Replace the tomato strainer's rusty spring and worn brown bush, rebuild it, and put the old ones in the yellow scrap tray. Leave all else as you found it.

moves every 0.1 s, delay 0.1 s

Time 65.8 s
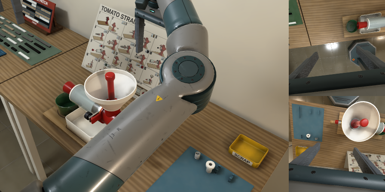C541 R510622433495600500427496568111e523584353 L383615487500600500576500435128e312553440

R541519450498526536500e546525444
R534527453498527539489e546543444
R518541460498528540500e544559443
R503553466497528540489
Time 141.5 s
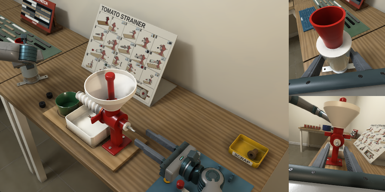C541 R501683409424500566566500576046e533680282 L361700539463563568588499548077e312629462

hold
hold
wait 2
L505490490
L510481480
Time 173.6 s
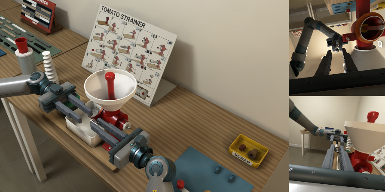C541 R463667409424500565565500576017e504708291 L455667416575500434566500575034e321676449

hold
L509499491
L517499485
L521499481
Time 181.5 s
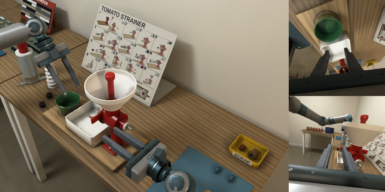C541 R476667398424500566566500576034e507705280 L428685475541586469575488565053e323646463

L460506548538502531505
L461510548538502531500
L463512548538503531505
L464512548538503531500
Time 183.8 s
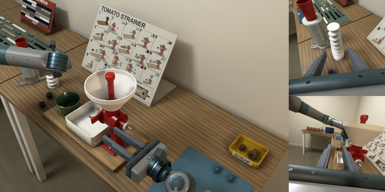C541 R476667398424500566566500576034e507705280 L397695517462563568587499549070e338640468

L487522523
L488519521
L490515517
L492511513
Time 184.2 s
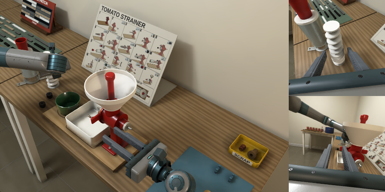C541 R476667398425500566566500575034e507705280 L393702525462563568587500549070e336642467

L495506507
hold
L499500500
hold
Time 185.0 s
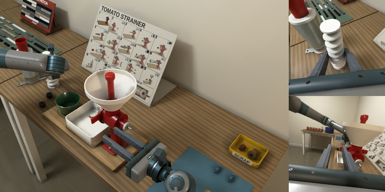C541 R476667398424500566566500576034e507705280 L391705529463563568587500549051e334643467

L500499499500500500490
L500499499500500500490
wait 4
L500486499
L501473497499500499500e498485503
L505458489495499495500
L511453477488497490500
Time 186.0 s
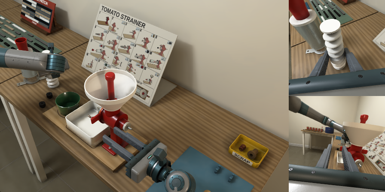C541 R476667398424500566566500576034e507705280 L391702528463564568587499549051e334642467

L519456461479495483500
L528462447472493477500
L534467437467492473500e497484502
L538470432464492472500e496488501
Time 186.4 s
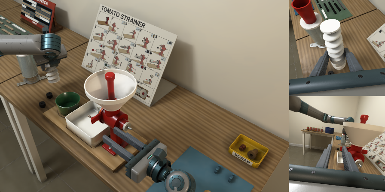C541 R476667398424500566566500576034e507705280 L396689519471579554585495553051e331635468

L542476431463492471500e497495500
L546485431463492470500e495504498
L550496431463492470500e496512497
L554504432462492470500
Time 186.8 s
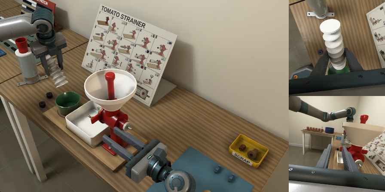C541 R476667398424500566566500576034e507705280 L408682498496598518578492562051e330633468

L556508432462492469500
L557509434463492470500
L555507437466492472500
L552505443471493476500
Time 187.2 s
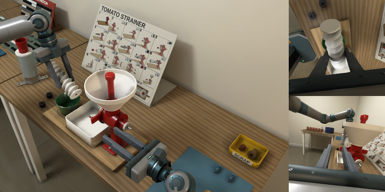C541 R476667398424500566566500576034e507705280 L425685478527594480570495571051e328640466

L544504453480495484500
L535503464
L523501477
L513500488498499498500
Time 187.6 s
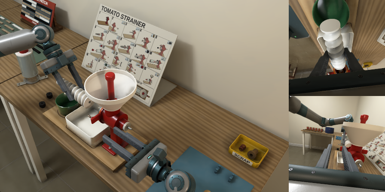C541 R476667398424501566566500576034e507705280 L440687462546579460566500576051e329649464

hold
hold
L500499498
hold
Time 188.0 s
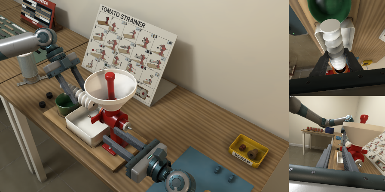C541 R476667398424500566566500576034e507705280 L443687460548577459565500576051e330650464

L500499498499500501500
L501499497495500505500
L503498495489500510500
L504498492484501514500
L506497491482501516500
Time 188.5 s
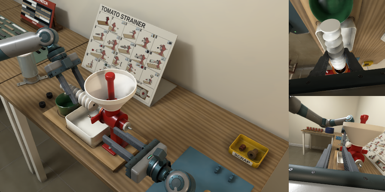C541 R476667398425500566566500575034e507705280 L443687459545577455565506576051e333651465

L507497490485501513500
L509497489491500508500
L510498488496500504500
L511497488
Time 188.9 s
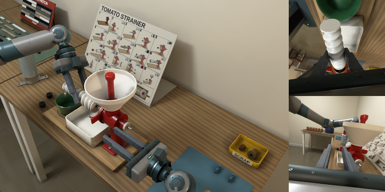C541 R476667398425500566566500575034e507705280 L446687456534574442563528572051e344651466

L512497487
L512497488
L509497491
hold
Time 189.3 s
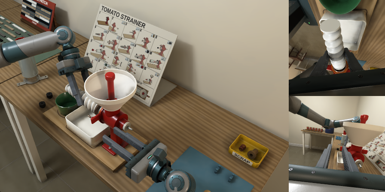C541 R476667398424500566566500576034e507705280 L449686453532574441562530572051e348651466

hold
hold
hold
L501498498
L503498497
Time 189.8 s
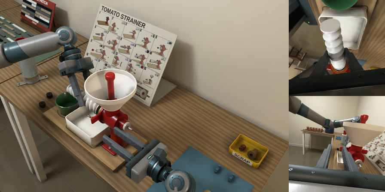C541 R476667398424500566566500576034e507705280 L451686452532574441562530572051e349651466

L504498496
L505498495
L505499494
L505499494
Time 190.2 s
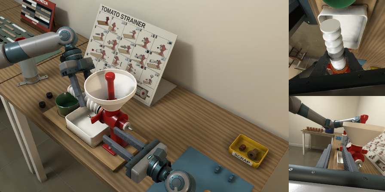C541 R476667398424500566566500576034e507705280 L452686451532574441562530572051e350652466

L505499494
L505498494
L505498494
L507498493
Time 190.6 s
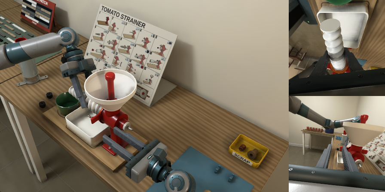C541 R476667398424500566566500576034e507705280 L453686450532574441562530572051e351652466

L500498499
hold
hold
hold
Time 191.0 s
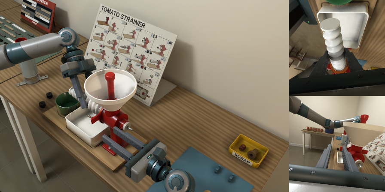C541 R476667398424501566566500576034e507705280 L453686450532575441562530572051e351652466

hold
hold
hold
L501497498
L502497497
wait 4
L502497497
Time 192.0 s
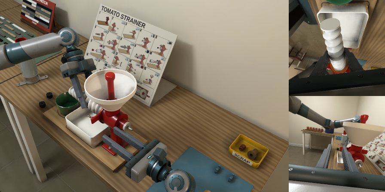C541 R476667398424501566566500576034e507705280 L453686450532574441562530572051e351652466

L503498497
hold
L503496497
hold
L502496497
L502497496
L501497495
L502497496
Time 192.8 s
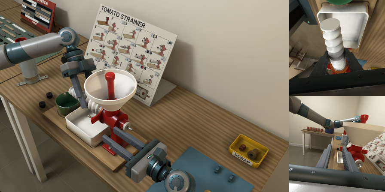C541 R476667398424501566566500576034e507705280 L453686450532575442562530572051e351652466

L502498496
hold
L502499496
L503499497
hold
L503498498
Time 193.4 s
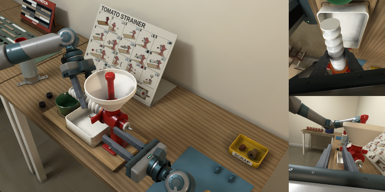C541 R476667398424501566566500576034e507705280 L453686450532574441562530572051e351652466

L504498498
hold
L504497498
L503496498
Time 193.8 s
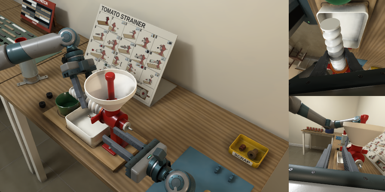C541 R476667398424501566566500576034e507705280 L453686450532574441563530572051e351652466

L503495498
hold
L503495497
L503494497
L503494496
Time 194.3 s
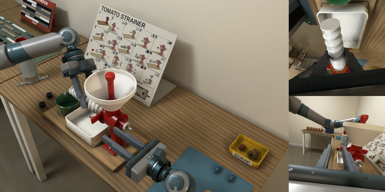C541 R476667398424501566566500576034e507705280 L453686450531575441563530572051e352652466

L502495495
hold
L501496495
hold
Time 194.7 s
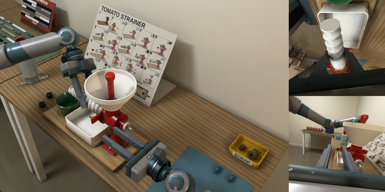C541 R476667398424501566566500576034e507705280 L453686450532575442562530573051e351652466

L501497494
L501498494
L501499494
L500499494
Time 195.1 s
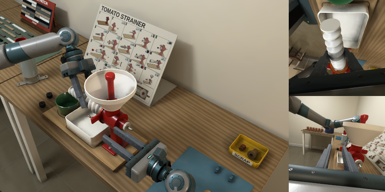C541 R476667398424501566566500576034e507705280 L453686450533575442561530573051e350652466

L500500494
L501500495
L501498497
L501498498
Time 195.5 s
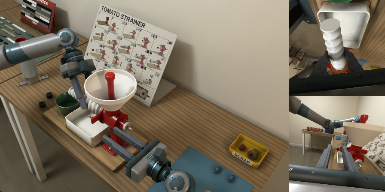C541 R476667398425500566566500575034e507705280 L453686449533574442561530573051e350652466

L501497498500500500500
L501498497500499500500
L502498496
L503498496499498499500
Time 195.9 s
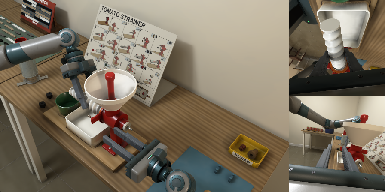C541 R476667398425500566566500575034e507705280 L454686449533574442562530573051e351652466

L504499496
L504498496
L504498496
L504498497500499499500
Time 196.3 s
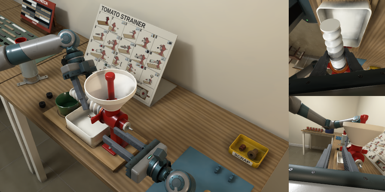C541 R476667398424500566566500576034e507705280 L455686448534574442561530574051e351653466

L504498496
L504498496
L504498496
L504498496
